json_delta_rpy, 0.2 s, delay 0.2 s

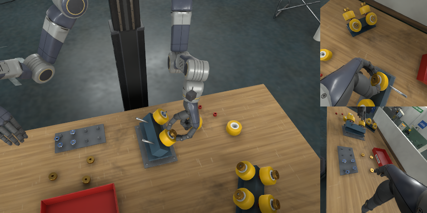R 389 -491 153, 0 1 -100, 71 70 0, 96, tips 15 -12 123, 21 106 124, 4 106 125, -13 107 122, -28 104 102. L 525 57 126, 0 -71 -71, -58 -58 58, 34, tips 15 -22 124, 24 -71 125, 7 -71 126, -10 -40 66, -21 -39 60. Base. Camera 1010 -122 870, -63 16 -76, 25 97 0

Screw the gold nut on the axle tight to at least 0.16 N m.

{"left": {"grip": 0.10, "thumb": {"thumb_x": 0.1, "thumb_y": -1.9, "thumb_z": 0.0}, "index": {"index_x": 0.1, "index_y": 6.0, "index_z": 0.1}, "middle": {"middle_x": 0.1, "middle_y": -0.6, "middle_z": -0.6}}}
